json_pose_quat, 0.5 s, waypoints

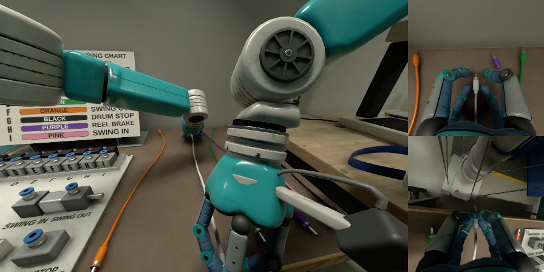R 239 -29 51, -39 17 -90, 37 93 1, 6, tips 0 -6 122, 5 0 123, 0 13 121, -14 0 121. L 689 50 25, 75 12 -65, 56 -63 54, 32, tips 0 23 123, 23 0 123, 0 -23 123, -22 0 123. Base. Head 0 25. Camera 169 0 246, 91 0 -43, 0 -100 0
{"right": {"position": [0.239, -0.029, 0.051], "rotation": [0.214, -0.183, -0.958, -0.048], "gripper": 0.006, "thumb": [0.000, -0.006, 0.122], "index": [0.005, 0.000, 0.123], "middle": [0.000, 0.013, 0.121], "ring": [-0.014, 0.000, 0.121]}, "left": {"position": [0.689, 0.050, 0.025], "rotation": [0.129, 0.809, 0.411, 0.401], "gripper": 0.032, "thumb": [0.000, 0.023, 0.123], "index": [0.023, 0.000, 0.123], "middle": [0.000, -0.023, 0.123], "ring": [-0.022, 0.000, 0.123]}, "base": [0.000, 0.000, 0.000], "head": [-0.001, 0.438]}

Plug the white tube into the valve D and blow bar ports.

{"right": {"gripper": 0.000, "thumb": [0.000, 0.000, 0.119], "index": [-0.004, 0.000, 0.117], "middle": [0.000, 0.007, 0.118], "ring": [-0.008, 0.000, 0.118]}, "left": {"position": [0.689, 0.051, 0.017], "rotation": [0.129, 0.809, 0.410, 0.401], "thumb": [0.000, 0.021, 0.123], "index": [0.020, 0.000, 0.123], "middle": [0.000, -0.021, 0.123], "ring": [-0.021, 0.000, 0.124]}}
